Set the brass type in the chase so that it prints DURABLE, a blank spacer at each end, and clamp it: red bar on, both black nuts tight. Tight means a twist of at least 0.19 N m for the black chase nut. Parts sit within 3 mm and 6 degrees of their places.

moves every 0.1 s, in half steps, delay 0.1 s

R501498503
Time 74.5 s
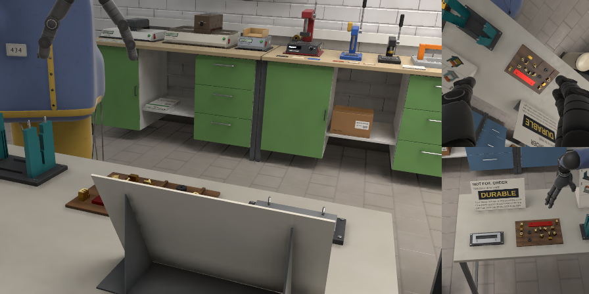C520 R430534486500600500597500525152t500408677i515590678m485590678e328449529

B501502500
B502507500
B504515500
B506522501
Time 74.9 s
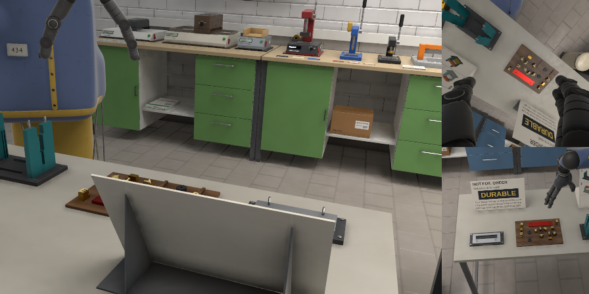C520 R433534485500600501597500525152t500408677i515590678m485590678e332449529

B508529501
B510536501
B512543501
B513549501
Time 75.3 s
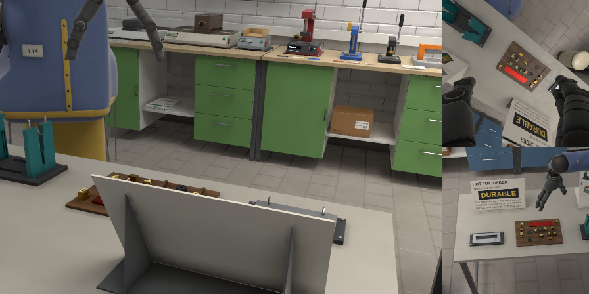C520 R450534485500600500597500525152t500408677i515590678m485590678e348449529

B515554501
B516558502
B517562502
B518565502
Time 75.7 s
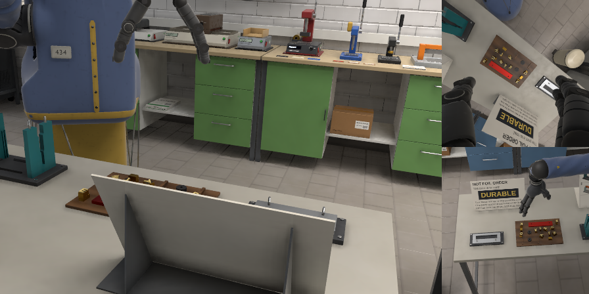C520 R477534485500600500597500525152t500408677i515590678m485590678e374449528

B518567502
B519568502
B519570502
B519569502
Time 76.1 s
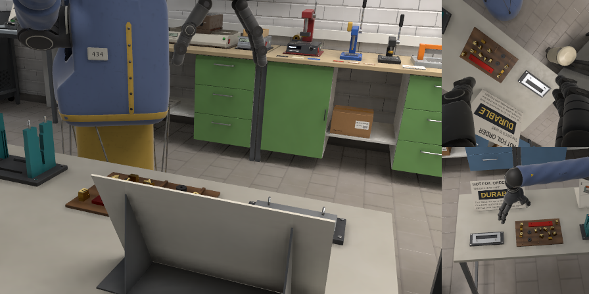C520 R508534485500600500597500526152t500408677i515590678m485590678e406449527

B519567502
B518566501
B517563501
B516559502
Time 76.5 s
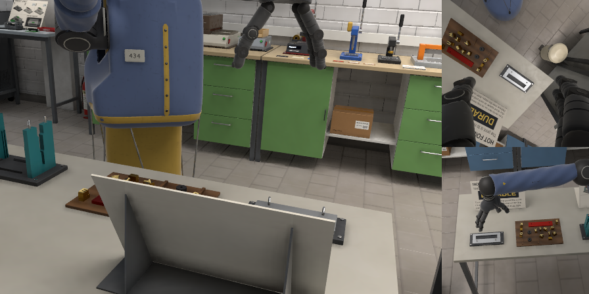C520 R539534485500600500597500526152t500408677i515590678m485590678e436449527

B515555502
B514551501
B512544501
B511538501
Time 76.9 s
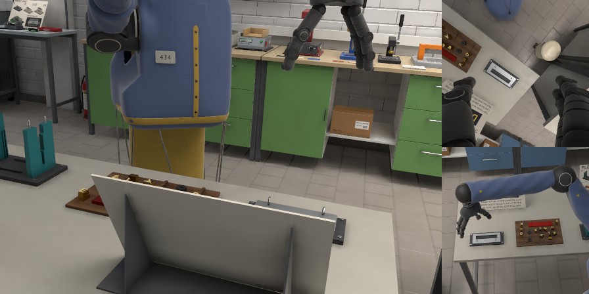C520 R563534486499600500596501527152t500408677i515590678m485590678e459449527

B509531501
B507524501
B504517501
B502510500
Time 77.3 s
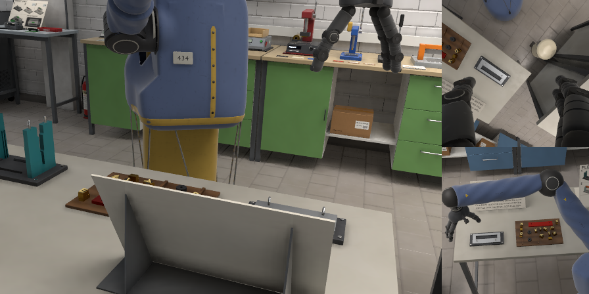C520 R575534486499600500596501527152t500408677i515590678m485590678e471449527

hold
hold
hold
hold
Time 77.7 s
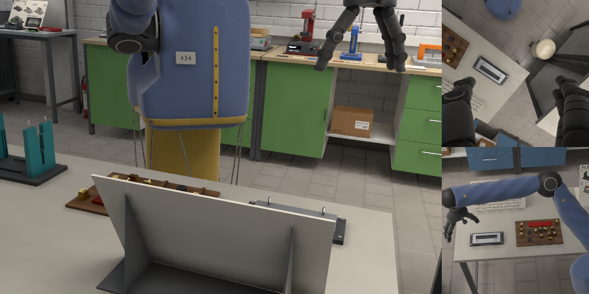C520 R575534486500600500596500527152t500408677i515590678m485590678e472449527

hold
hold
hold
R470508501500504500500e470490494
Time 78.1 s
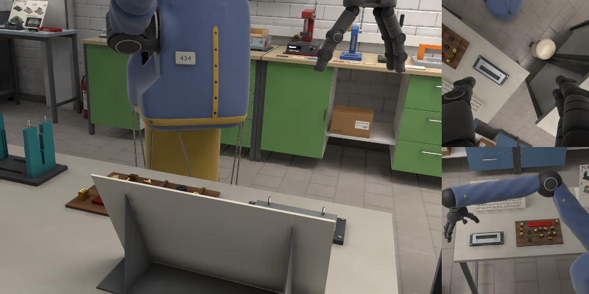C520 R575534486500600500596500527152t500408677i515590678m485590678e472449527

R439520497498510499500e433474491
R412528492498512499500e410464493
R397534492501514498500e402462499
R385540493501518498500e391474491
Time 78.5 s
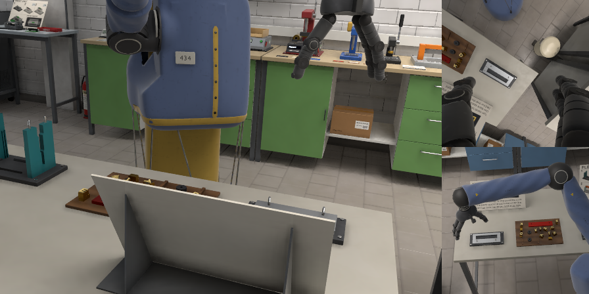C520 R558541484500600500598500518152t500408677i515590678m485590678e454441526

R377544491500518500500e382498473
R370546487500520500500e375516463
R364550486502520501500e371524463
R357552487502520501500e370528469
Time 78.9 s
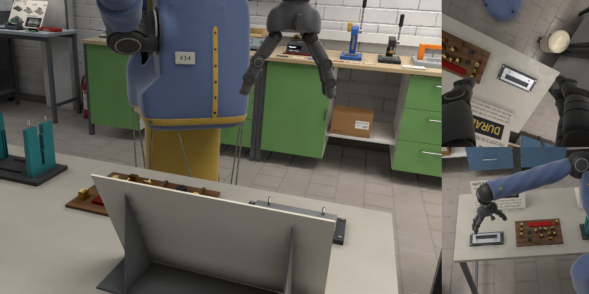C520 R529551481500600500600500504152t500408677i515590678m485590678e425442520

R358552490502522501500e372530479
R358552490502522501500e376534485
R363550488499520502500e380534490
R368548488499520502500e388536496
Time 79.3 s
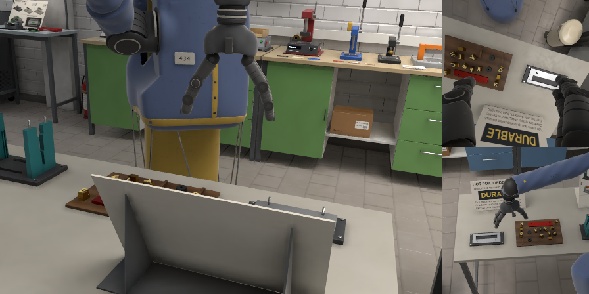C520 R498563477501600500599499488152t500408677i515590678m485590678e397449517

R376546490501520503500
R384542492501518503500e399550497
R397536492499514502500e409548500
R412532492499512502500e426536506
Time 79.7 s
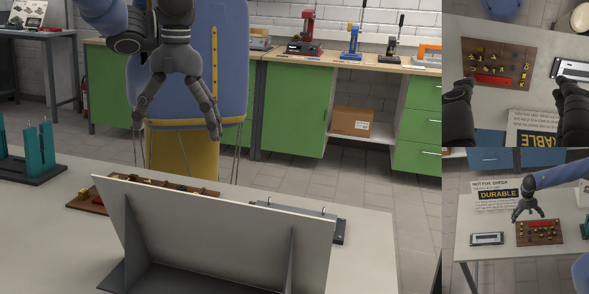C520 R472573475501600500597499474152t500408677i515590678m485590678e374458518

R430524497501510503500e445526508
R462512499501506503500e470516503
R490502502e491506500
hold
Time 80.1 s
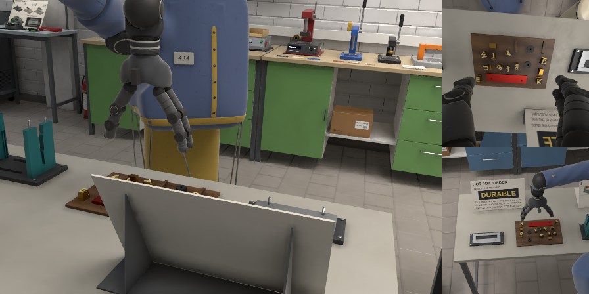C520 R462577474500600500595500470152t500408677i515590678m485590678e366461519

hold
R501496503500500500500
hold
R499500506500480500500t500508500i500492500m500492500
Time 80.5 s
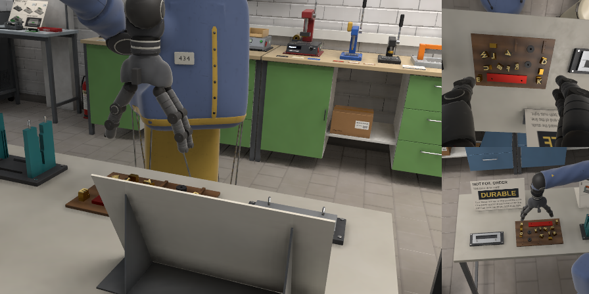C520 R462577474500600500595500470152t500408677i515590678m485590678e366461519

R496504513500444500500t500512500i500488500m500488500e494496504
R491510522500420500500t500511500i500489500m500489500e491494509
R490514529497412501500t500509499i500490499m500490499e486496511
R488518534497412501500t500507500i500489500m500489500e482502509
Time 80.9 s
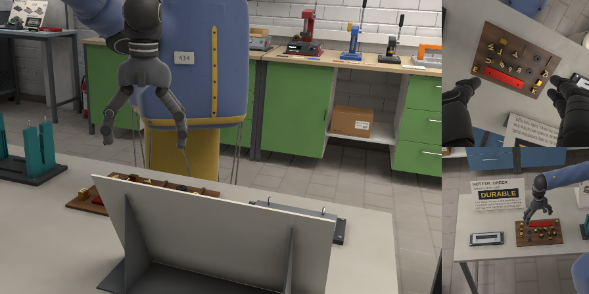C520 R460579478500600500598500522131t500422677i515576678m485576678e364460521

R485520535500412500500t500506500i500489500m500489500e470528497
R484526537500412500500t500506500i500488500m500488500e466538492
R481532538500412500500t500507500i500489500m500489500e472526497
R485532539500412500500t500507500i500489500m500489500e479514503
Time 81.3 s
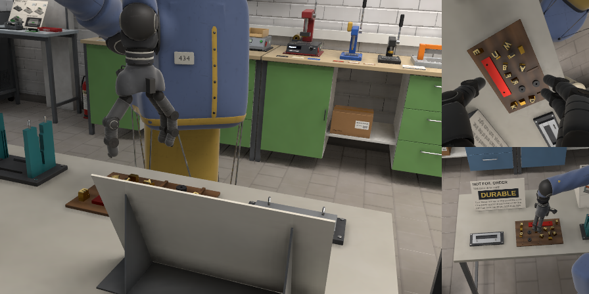C520 R456585485500600500563500578108t500431677i515561678m485561678e359464521

R486534542499412502500t500508500i500488500m500488500e475528497
R484536541499412502500t500509500i500488500m500488500e468548489
R481538538500412500500t500509500i500488500m500488500e470540494
R483536534500412500500t500509500i500488500m500488500
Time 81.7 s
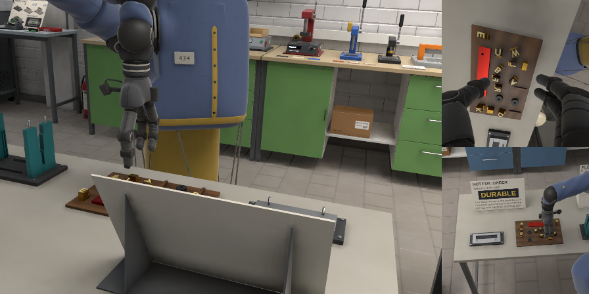C520 R452594493500600500500500600084t500441677i515547678m485547678e353470520

R488532534500412500500t500509500i500488500m500488500
R489530532499412502500t500509500i500488500m500488500
R490526524499412502500t500511500i500488500m500488500e478542489
R494518517500432500500t500512500i500494500m500494500
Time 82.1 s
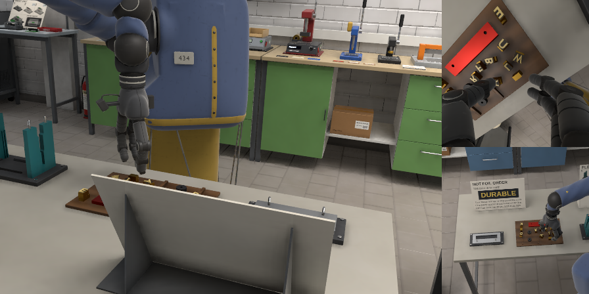C520 R450601500500600500438500578057t500453677i515532678m485532678e350475519

R496508507500468500500t500512500i500495500m500495500
Rt500513500
R504498504500500500500t500502499
R503498504t500504499i500495499m500495499
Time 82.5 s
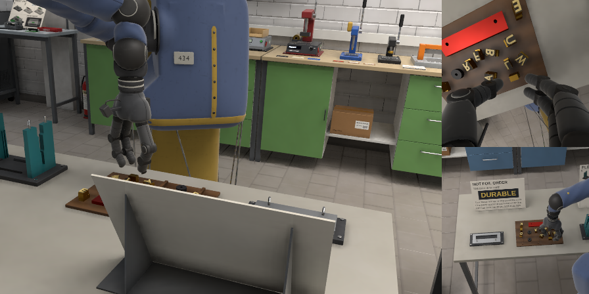C520 R449602500500600500427500569039t500466677i515528678m485528678e349477519

Rt500507500i500497500m500494499
Rt500506501m500492498
Rt500506500m500492497
Rm500492497
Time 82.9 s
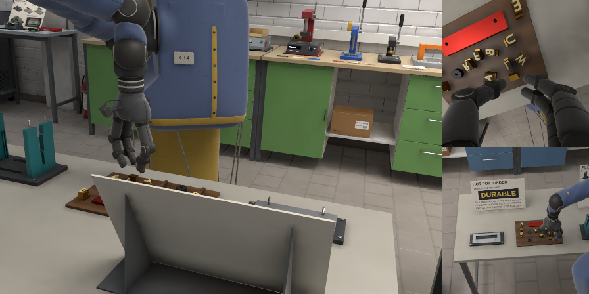C520 R449602500500600500427500569028t500472677i515525678m485520676e349478519

Rm500492497
Rm500492497
Rm500492497
Rm500492497
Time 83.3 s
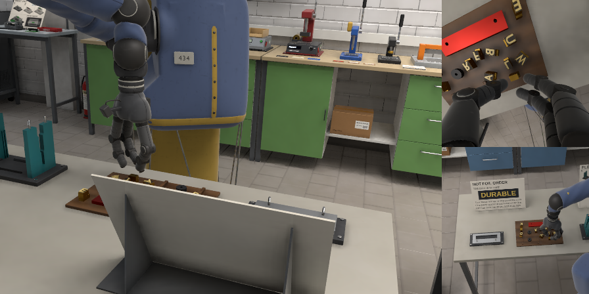C520 R449602500500600500427500569021t500474677i515525678m485510672e349478519

Rm500492496
Rm500493496
Rm500493496
Rm500493496
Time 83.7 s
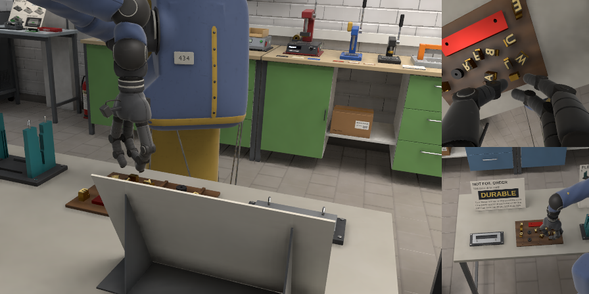C520 R449602500500600500427500569017t500474677i515525678m485501668e349478519

Rm500493496
Rm500494497
hold
R504494504
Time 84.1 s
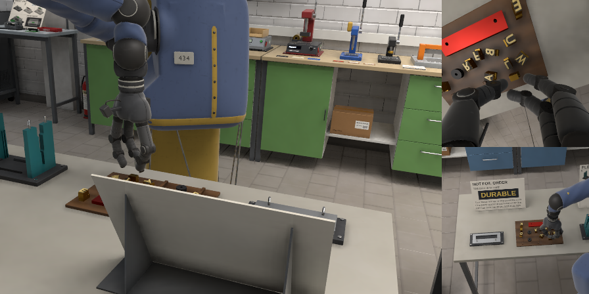C520 R449602500500600500427500569013t500474676i515525678m485494664e349478519

hold
hold
hold
R504504502
R505512503
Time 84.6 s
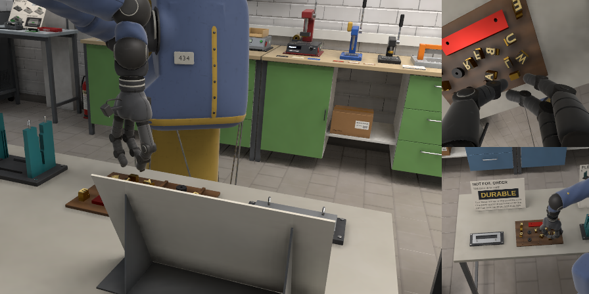C520 R449602500500600500427500569013t500474676i515525678m485493664e350478519

R505524503500502500500
R504530502
R502528501500500500500
R501522503
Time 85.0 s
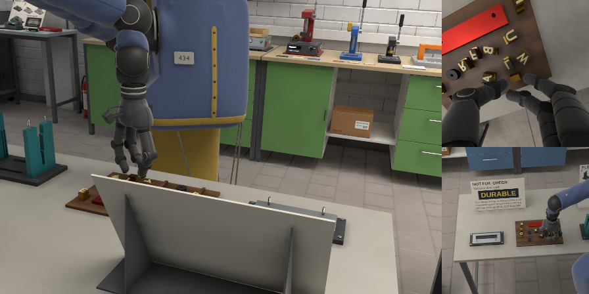C520 R450608500500600500428500569012t500474676i515525678m485493664e351481516

R501512503
hold
hold
hold
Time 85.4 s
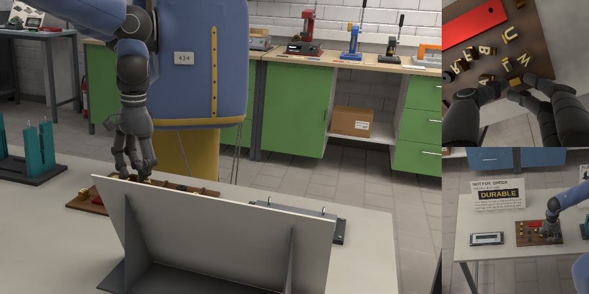C520 R450611500500600500428500569012t500474676i515525678m485493664e351482515

Rt500506500i500496501
hold
hold
Ri500496500
Rt500502500i500496501
